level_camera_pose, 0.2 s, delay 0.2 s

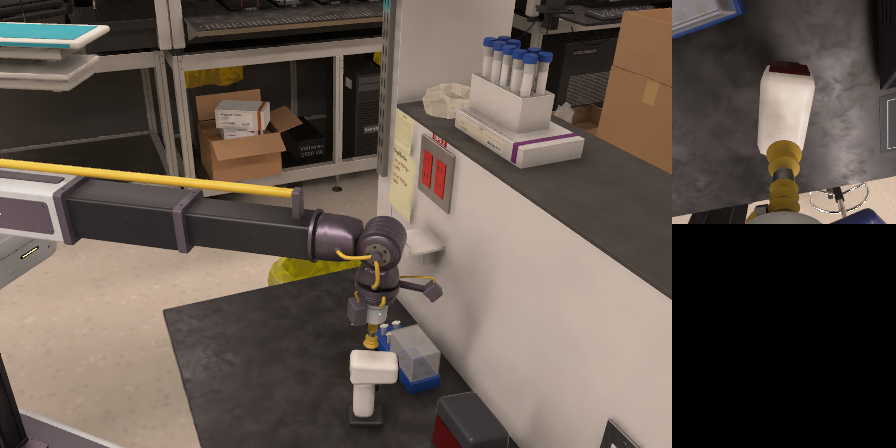R 63 700 837, -5 100 0, 33 2 -94, 40. Camera 873, 0 49 87, 100 -1 0
R516675459495600500533502406040

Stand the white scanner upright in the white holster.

R516679460495600500533502406000
